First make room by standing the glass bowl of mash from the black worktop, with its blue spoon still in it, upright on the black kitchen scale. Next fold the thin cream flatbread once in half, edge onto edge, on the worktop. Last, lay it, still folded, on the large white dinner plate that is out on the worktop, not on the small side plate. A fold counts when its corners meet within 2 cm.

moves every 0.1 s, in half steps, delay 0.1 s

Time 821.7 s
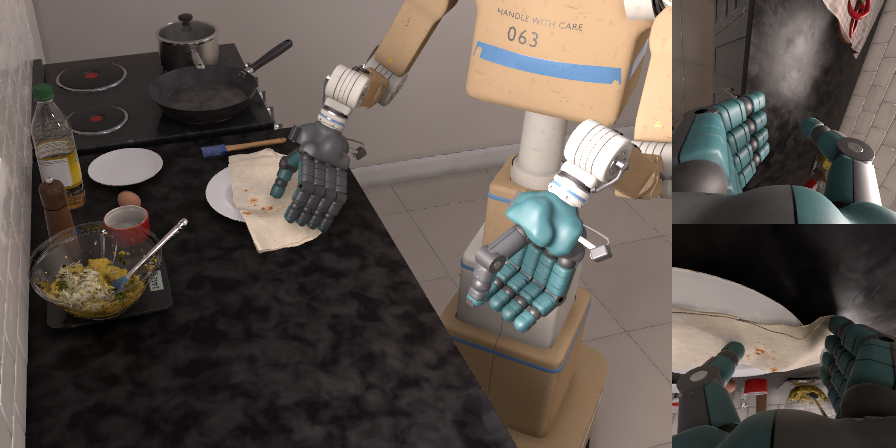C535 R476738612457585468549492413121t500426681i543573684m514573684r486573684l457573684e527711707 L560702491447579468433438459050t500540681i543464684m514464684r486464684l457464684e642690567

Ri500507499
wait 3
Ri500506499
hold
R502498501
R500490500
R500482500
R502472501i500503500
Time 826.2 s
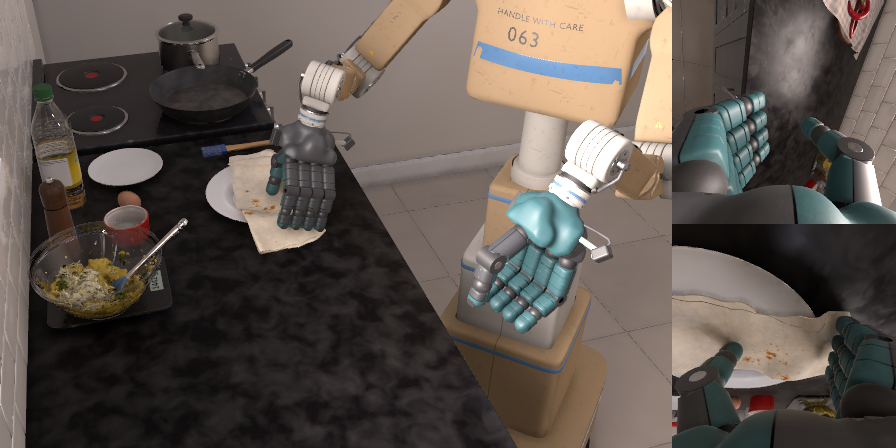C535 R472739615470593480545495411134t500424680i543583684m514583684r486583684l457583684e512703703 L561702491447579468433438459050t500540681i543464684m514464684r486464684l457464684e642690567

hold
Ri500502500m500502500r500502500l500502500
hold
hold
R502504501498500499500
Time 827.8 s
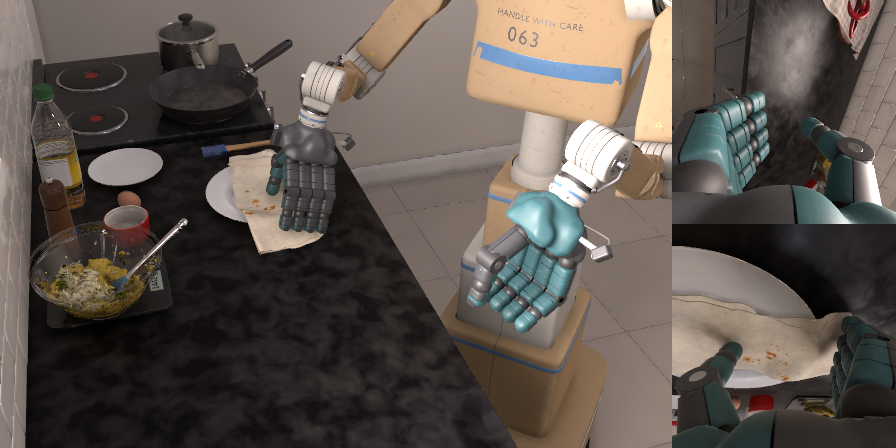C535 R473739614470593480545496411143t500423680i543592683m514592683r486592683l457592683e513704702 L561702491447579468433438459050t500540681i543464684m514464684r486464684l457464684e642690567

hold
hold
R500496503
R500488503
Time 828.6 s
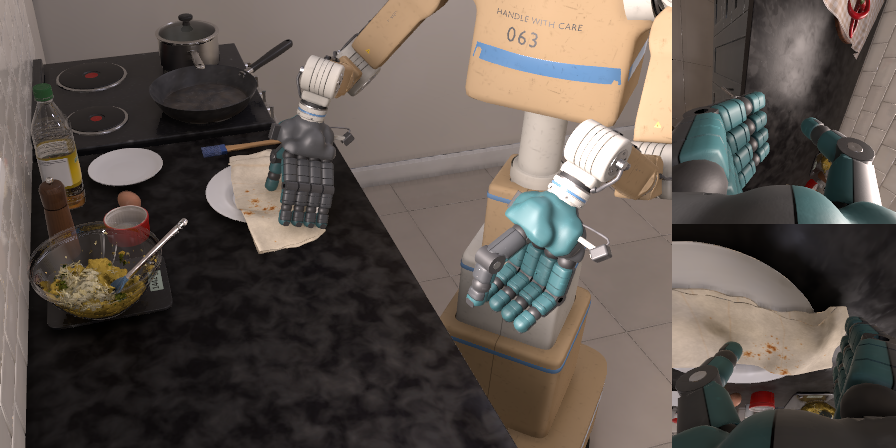C535 R472735614471593479545494411147t500423680i543595683m514595683r486595683l457595683e509701704 L560702491447579468433438459050t500540681i543464684m514464684r486464684l457464684e642691567

R487438481483502483500
R487438481483502483500
R490448483484500484500
R494462488488500489500
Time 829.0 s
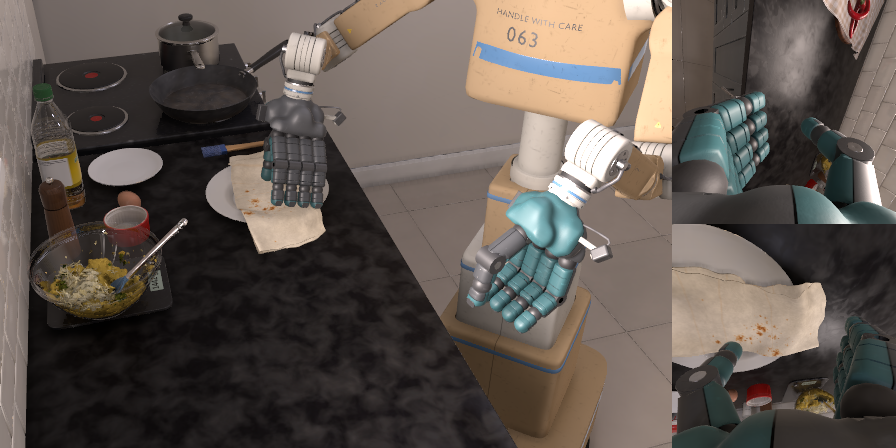C535 R469722609482593468541478412147t500423680i543595683m514595683r486595683l457595683e493683709 L560702491447579468433438459050t500540681i543464684m514464684r486464684l457464684e642691567

R496476495
R500488500497500498500
R503496500498500499500
hold
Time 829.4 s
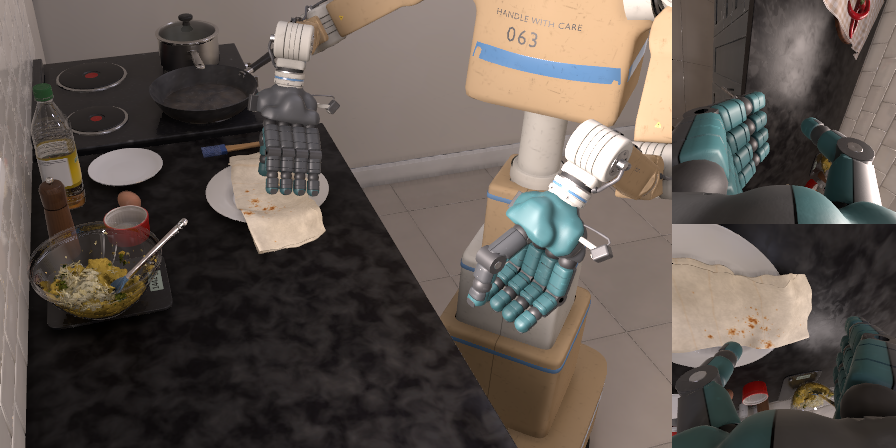C535 R469718608486592464540472413147t500423680i543595683m514595683r486595683l457595683e490679710 L561702491447579468433438459050t500540681i543464684m514464684r486464684l457464684e643691567

hold
hold
hold
R506490502498500499500
R512482501495500496500
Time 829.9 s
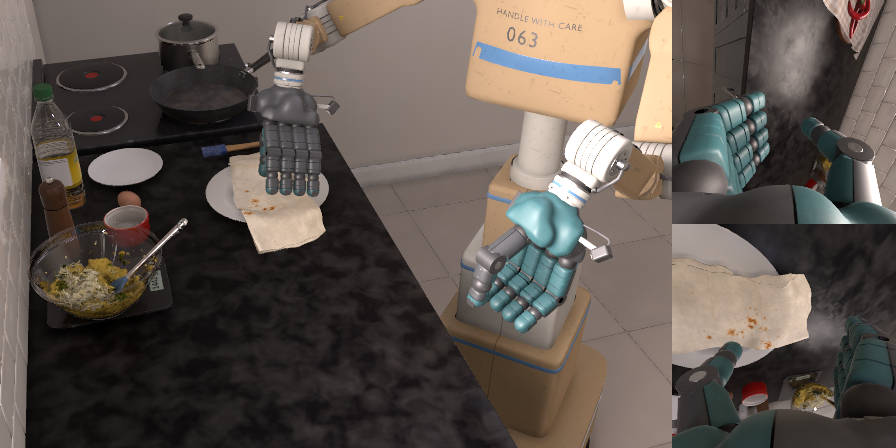C535 R469718608487592464540472413147t500423680i543595683m514595683r486595683l457595683e490679710 L561702491447579468433438459050t500540681i543464684m514464684r486464684l457464684e642691567

R520470500492500494500
R528460498489500492500
R534452497485500489500
R537448497485500487500
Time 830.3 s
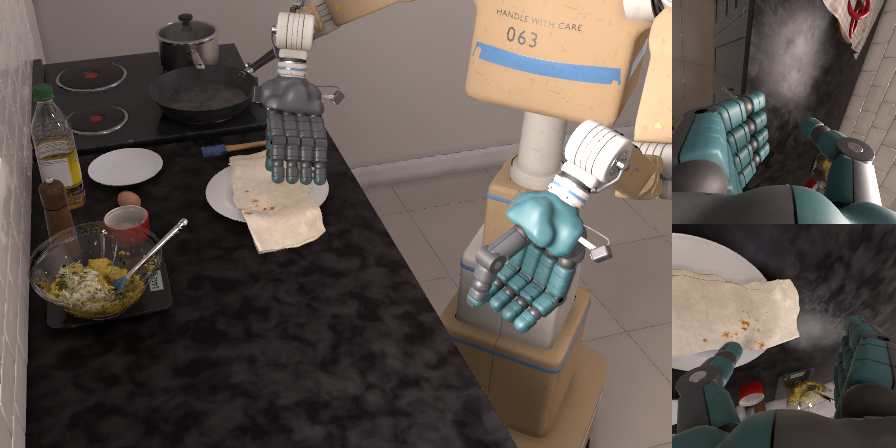C535 R473712607491590458538464415147t500423680i543595683m514595683r486595683l457595683e488673714 L561702491447579468433438459050t500540681i543464684m514464684r486464684l457464684e642691567

R534450497485500487500
R530456497485500489500
R521468498489500492500
R514478501492500494500
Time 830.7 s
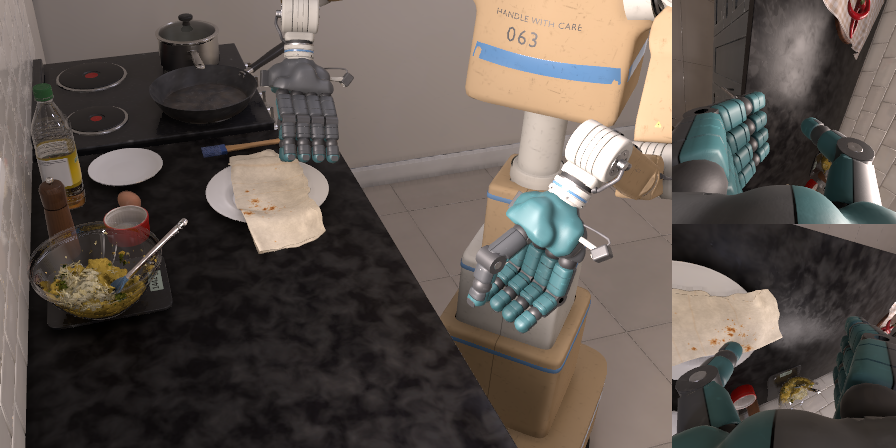C535 R480703606498586449534453419147t500423680i543595683m514595683r486595683l457595683e484657721 L561702491447579468433438459050t500540681i543464684m514464684r486464684l457464684e643691567

R509486501
hold
hold
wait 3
R501494506
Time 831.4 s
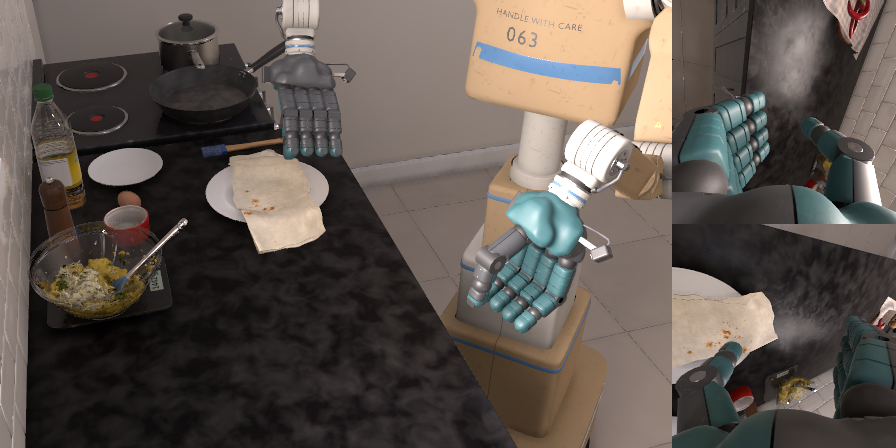C535 R481701605500585447533450420147t500423680i543595683m514595683r486595683l457595683e483652723 L561702491447579468433438459050t500540681i543464684m514464684r486464684l457464684e642691567

hold
hold
hold
hold
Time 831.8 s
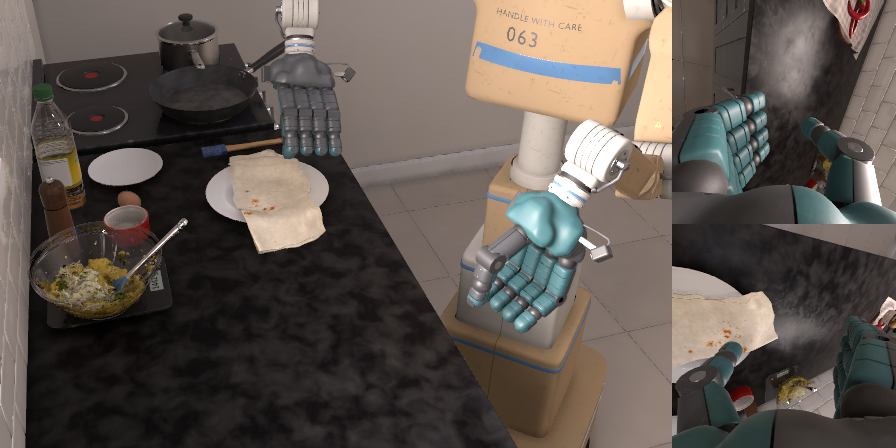C535 R480701606500585447533450420147t500423680i543595683m514595683r486595683l457595683e483651723 L561702491447579468433438459050t500540681i543464684m514464684r486464684l457464684e642691567

hold
hold
hold
hold
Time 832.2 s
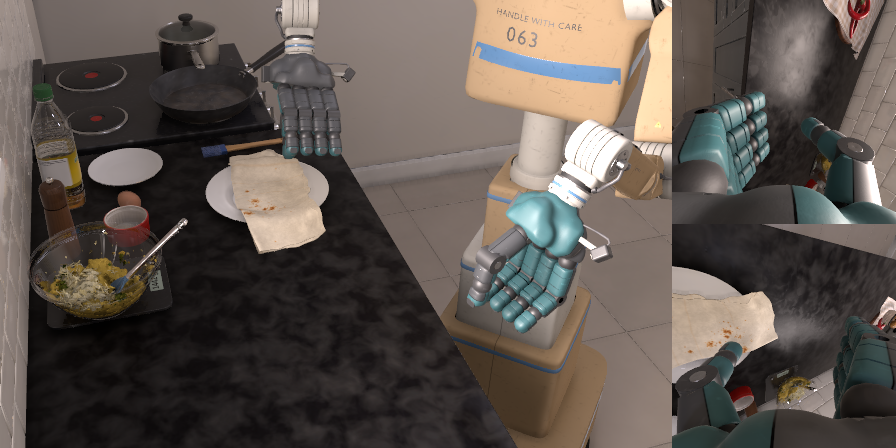C535 R480701606500585447533450420147t500423680i543595683m514595683r486595683l457595683e483651723 L561702491447579468433438459050t500540681i543464684m514464684r486464684l457464684e642691567

hold
hold
hold
hold
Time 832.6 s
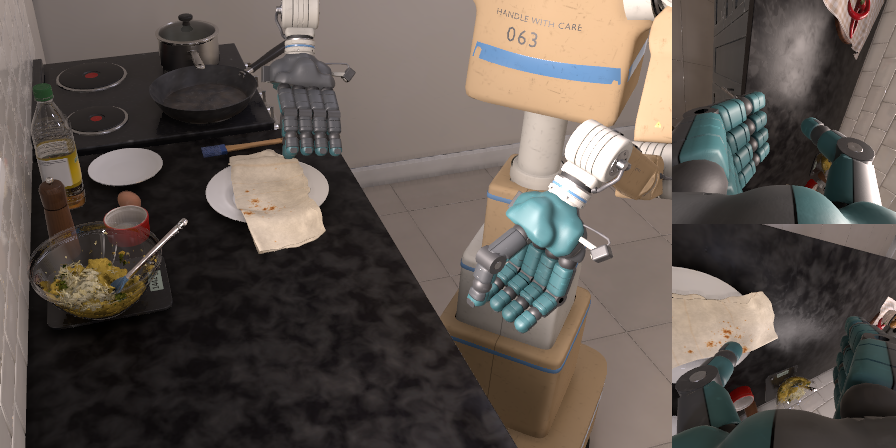C535 R480701606500585447533450420147t500423680i543595683m514595683r486595683l457595683e483651723 L561702491447579468433438459050t500540681i543464684m514464684r486464684l457464684e642691567

done
